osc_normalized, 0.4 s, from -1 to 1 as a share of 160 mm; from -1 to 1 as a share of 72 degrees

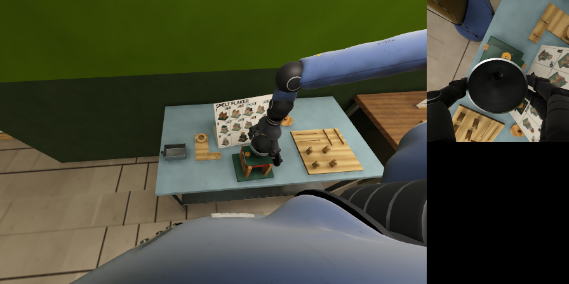R 474 -333 241, 0 0 -100, 95 32 0, 105, tips 0 -66 177, 15 62 178, -15 62 178. Base. Camera 124 -23 894, 53 -11 -84, -20 -98 0

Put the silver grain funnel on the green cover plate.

[0.001, -0.001, -0.017, 0.000, 0.000, 0.000, -0.18, 0.000, 0.000, 0.000, 0.000, 0.000, 0.000, 0.000, 0.000, 0.000, 0.000, 0.000, 0.000]
